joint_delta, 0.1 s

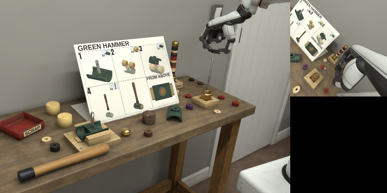R joints 13 1 100 15 60 -69, 624 -20 222, 4 1 -100, 89 45 4, 12, tips 25 42 154, 25 87 156, 9 63 91, -15 60 82, -31 58 74. Torso joints 430. Base. Camera -366 848 561, 80 -44 -41, -45 -89 7

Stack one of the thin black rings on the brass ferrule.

R471459543478480552488t501503499i500497499m500500500r500500500l501500500 B500500500
